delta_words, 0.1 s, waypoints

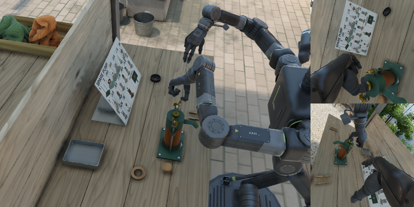R 243 895 1228, -6 100 -7, -66 -9 -75, 96, tips 15 -12 123, 24 103 125, 7 106 125, -10 40 66, -21 39 60. L 158 965 990, -9 93 -34, 75 -17 -64, 16, tips 17 -25 107, 17 -69 108, 6 -44 74, -10 -40 66, -22 -39 59. Base. Camera 2000, 4 71 70, 100 -6 0

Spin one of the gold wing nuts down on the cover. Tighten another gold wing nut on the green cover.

R left 1 tipaway 0t500500500i499502499m500500500r500500499l500500500 L up 5 tipaway 0 open 1t500501500i500500500m500500500r500500500l501500500 B500500500
